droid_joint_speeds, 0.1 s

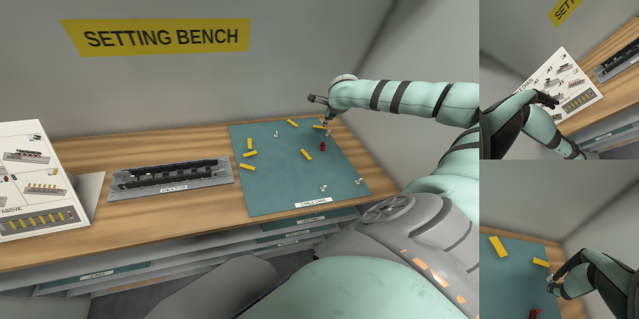R joints 21 100 -35 100 79 -78 116, 408 -604 105, 1 -1 -100, 38 -93 1, 1, tips 13 29 105, 13 49 105, 6 36 62. L joints -19 90 50 142 114 -97 78, 323 339 265, -1 0 -100, -100 -1 1, 81, tips 13 10 103, 18 -89 104, 3 -90 105. Torso joints 279. Base. Head -29 47. Camera 106 -39 540, 53 -33 -78, -48 -87 4

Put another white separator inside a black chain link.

[0.17, -0.34, -0.02, -0.90, 0.09, -0.07, -0.37, 0.99, 0.000, 0.000, 0.000, 0.000, 0.000, 0.000, 0.000, 0.000, 0.000, 0.00, -0.01, 0.01, 0.00, 0.01, -0.01, 0.00, 0.00, 0.000, 0.000, 0.000, 0.000, 0.000, 0.000, 0.000, 0.000, 0.000, 0.000, 0.000, 0.000, 0.00, 0.00, 0.00]
